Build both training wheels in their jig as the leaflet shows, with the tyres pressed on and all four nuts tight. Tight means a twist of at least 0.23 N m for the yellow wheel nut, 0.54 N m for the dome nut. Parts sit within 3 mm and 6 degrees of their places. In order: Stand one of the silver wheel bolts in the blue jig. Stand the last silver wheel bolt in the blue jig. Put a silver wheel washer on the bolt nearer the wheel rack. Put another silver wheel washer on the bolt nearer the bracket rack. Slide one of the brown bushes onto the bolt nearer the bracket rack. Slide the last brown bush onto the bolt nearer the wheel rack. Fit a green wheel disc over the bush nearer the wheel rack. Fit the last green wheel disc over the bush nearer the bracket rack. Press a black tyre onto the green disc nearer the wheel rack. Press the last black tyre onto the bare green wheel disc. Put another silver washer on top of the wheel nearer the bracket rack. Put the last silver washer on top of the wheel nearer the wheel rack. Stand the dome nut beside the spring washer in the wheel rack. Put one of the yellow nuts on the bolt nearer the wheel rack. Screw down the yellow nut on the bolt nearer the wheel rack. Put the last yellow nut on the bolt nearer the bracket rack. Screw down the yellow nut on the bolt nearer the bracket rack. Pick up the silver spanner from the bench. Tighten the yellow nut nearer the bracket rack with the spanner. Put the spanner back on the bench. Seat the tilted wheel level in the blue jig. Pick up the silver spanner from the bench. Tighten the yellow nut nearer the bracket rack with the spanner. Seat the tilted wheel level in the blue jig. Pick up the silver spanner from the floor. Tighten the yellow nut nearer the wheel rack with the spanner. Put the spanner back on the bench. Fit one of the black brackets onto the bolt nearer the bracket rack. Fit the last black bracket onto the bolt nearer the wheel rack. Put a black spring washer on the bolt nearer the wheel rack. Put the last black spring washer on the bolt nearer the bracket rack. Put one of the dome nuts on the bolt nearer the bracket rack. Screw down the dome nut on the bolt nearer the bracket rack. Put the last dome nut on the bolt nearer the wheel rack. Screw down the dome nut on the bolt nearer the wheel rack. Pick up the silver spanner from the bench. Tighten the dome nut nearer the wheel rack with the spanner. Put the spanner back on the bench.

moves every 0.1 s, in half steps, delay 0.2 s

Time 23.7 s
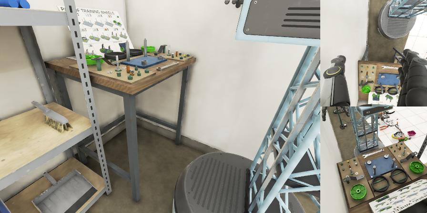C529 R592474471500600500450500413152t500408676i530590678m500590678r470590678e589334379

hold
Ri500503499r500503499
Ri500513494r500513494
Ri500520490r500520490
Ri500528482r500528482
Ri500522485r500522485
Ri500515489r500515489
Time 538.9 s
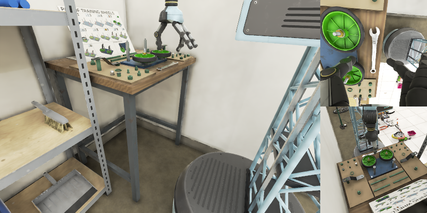C529 R515527462503600498584497446080t500440676i530625657m500543674r470624657e539355417

R501510494t500509497m500491494
R501508494t500510492m500491498
R501508494t500511487m500494499
R499508496t500511484m500495499
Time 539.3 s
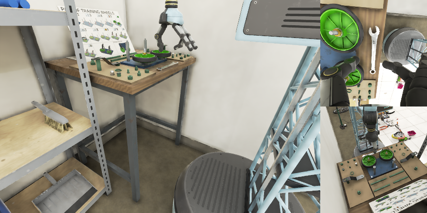C529 R515529461503600498584497446057t500451675i530625657m500530661r470624657e538355418

R501510496t500511488m500498500
R501516496t500509493
R502526498t500507498
R500530500t500506500
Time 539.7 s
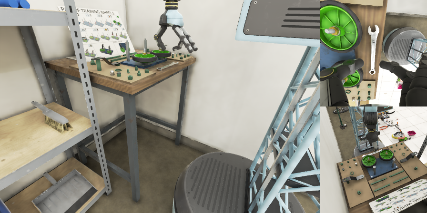C529 R515530460503600498584497446036t500465658i530625657m500525660r470624657e537357419

R500530500t500494504m500499500
R500530498t500503501
R500530498t500503500
R500530498
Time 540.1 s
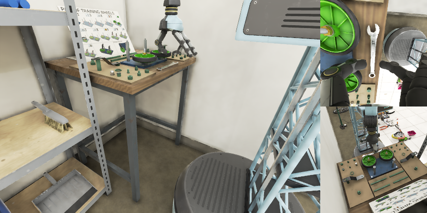C529 R515536459503600498584497446033t500468659i530625657m500525660r470624657e534361423

R500528498
R502518498
Rt500501500
hold
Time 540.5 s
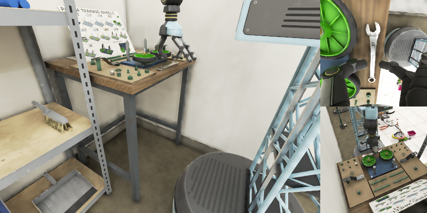C529 R515542459503600498584497446028t500472658i530625657m500524660r470624657e531364427

hold
hold
R498510500
R496518497e493514515
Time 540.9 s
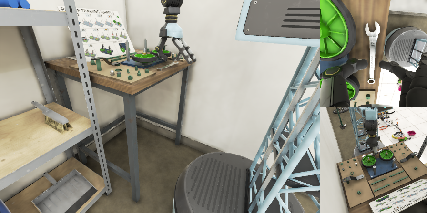C529 R516543459503600498584497446028t500473658i530625657m500524660r470624657e531364427

R496526499
R498524500
R500520500
R500514500
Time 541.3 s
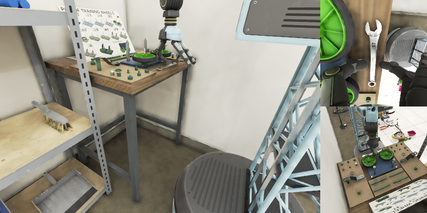C529 R515547459503600498584497446028t500473658i530625657m500524660r470624657e529367430

R500510500
R500508500
R500506500
hold
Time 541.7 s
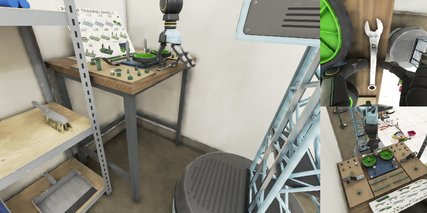C529 R515550459503600498584497446028t500473658i530625657m500524660r470624657e528369432

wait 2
Rt500503500m500497500
Rt500505500m500495500
Rm500495500
Rt500504500m500495500
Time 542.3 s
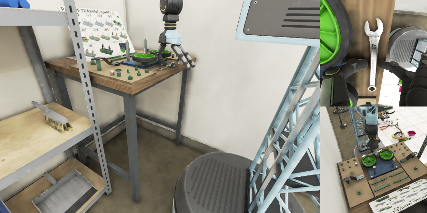C529 R515550459503600498584497446026t500474658i530625657m500523660r470624657e528370432

Rt500503500m500495500
Rt500503500m500495500
Rt500504500m500495500
Rt500504500m500495500
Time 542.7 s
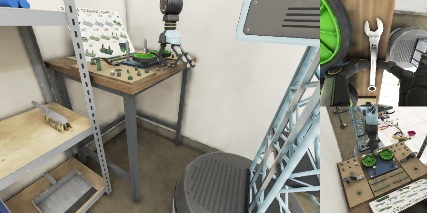C529 R515550459503600498584497446015t500478658i530625657m500517660r470624657e528370432

Rt500500499m500499499
Rt500501498i500497502m500496498r500498502
Rt500502498i500493506m500495497r500493506
Ri500493506
Rt500503499i500492506m500495498r500492506
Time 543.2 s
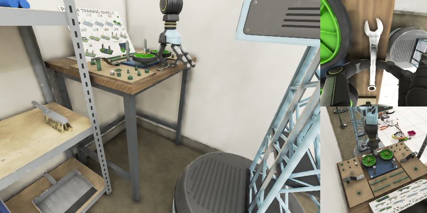C529 R515550459503600498584497446011t500480658i530623658m500515660r470624658e528369432

Ri500492506r500492506
Ri500492506r500492506
Ri500492505r500492505
Ri500492505r500492505
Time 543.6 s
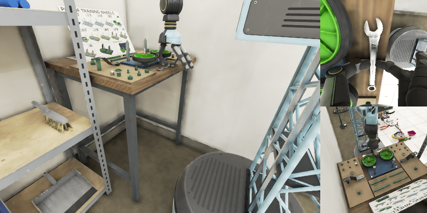C529 R515550459502600498584497446010t500480658i530614666m500514660r470614666e528369432

hold
Ri500494504r500493504
hold
hold
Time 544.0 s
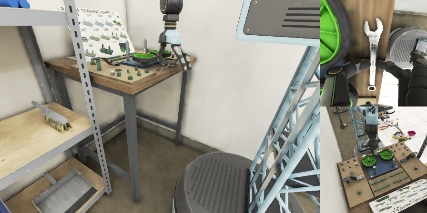C529 R515550459502600498584497446010t500480658i530605671m500514660r470605671e528369432

Ri500501499r500502499
R500500500i500506496r500506496
R500494500t500502499i500508495r500508495
R498486498i500508495r500508495
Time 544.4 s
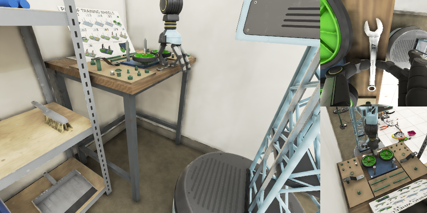C529 R515550459502600498584497446010t500480658i530602673m500514660r470602673e528369432

R498480498t500503499m500494498
R500478500t500504499m500493497
R502478502t500504498i500499500m500492496r500499500
R502480500t500506497i500498501m500491495r500498501
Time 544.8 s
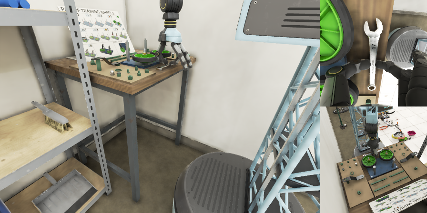C529 R515547458502600498584497446010t500480658i530611668m500514660r470611668e530367430

R500486498i500497502r500497502
Rt500507497i500497502m500490495r500497502
Ri500495503m500489494r500495503
hold
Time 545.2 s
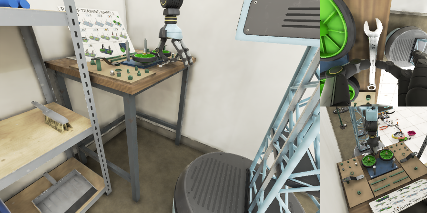C529 R515544458502600498584497446010t500480658i530609669m500514661r470609669e531365428

Rt500508496i500495503m500487492r500495503
Ri500495503m500486492r500495503
Rt500509495i500494503m500485491r500494503
R502482498498494498500i500495503r500495503
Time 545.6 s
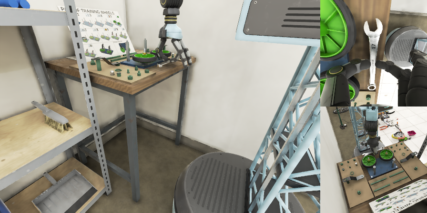C529 R515544458503600498584497446010t500481658i530604672m500514661r470604672e531365428

R507452493493482493500i500495502r500495502e520470469
R512440492493470493500
R518456500497466495500
R519478506498464500500i500498501m500484491r500498501
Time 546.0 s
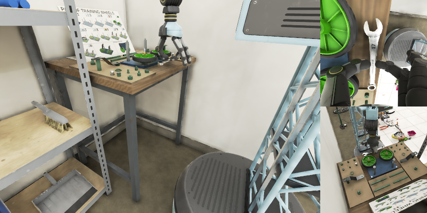C529 R516538458506600496588493453009t500481658i530597675m500514661r470597675e534360423

R519486506498464500500
R521486506500462500500
R520486504500464500500
R519486506500464500500
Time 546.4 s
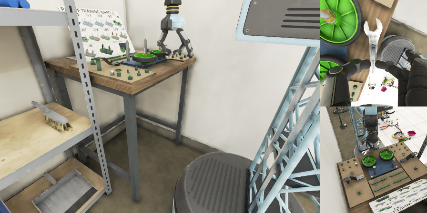C529 R520533459507600496597492478009t500481659i530595676m500514661r470595676e539357422

R519486506500464498500
R518488510500464498500
R517494518500464500500
R517498526500464500500
